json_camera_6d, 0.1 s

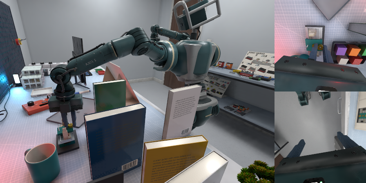R 139 -331 1211, -5 93 38, -86 15 -48, 110. L -274 132 554, -5 92 38, 95 -7 29, 19. Base. Camera 432, 5 -93 -38
{"right": {"position": [0.139, -0.331, 1.211], "rotation": [0.500, 0.348, -0.793, -0.865, 0.151, -0.479], "gripper": 0.110}, "left": {"position": [-0.274, 0.132, 0.554], "rotation": [-0.299, -0.373, 0.878, 0.953, -0.072, 0.294], "gripper": 0.019}, "base": [0.000, 0.000, 0.000]}

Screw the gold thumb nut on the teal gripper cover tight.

{"right": {"position": [0.139, -0.331, 1.211], "rotation": [0.500, 0.348, -0.793, -0.865, 0.151, -0.479], "gripper": 0.110}, "left": {"position": [-0.274, 0.132, 0.554], "rotation": [0.158, -0.366, 0.917, 0.986, 0.102, -0.129], "gripper": 0.000}, "base": [0.000, 0.000, 0.000]}
